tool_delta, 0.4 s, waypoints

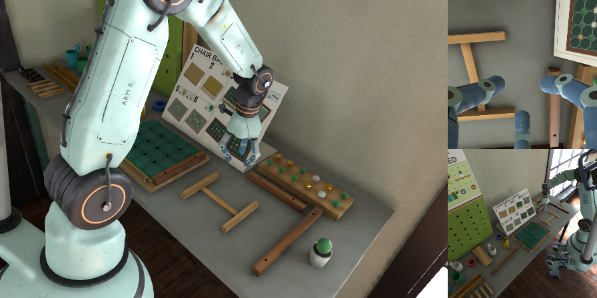R 111 567 748, 1 100 4, 97 -2 23, 44, tips 0 -30 147, 26 15 147, -26 15 147. Base. Camera 678, 7 59 81, 99 -12 0

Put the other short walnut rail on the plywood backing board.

R473569502497500450499i500500500m500500500 B500500500
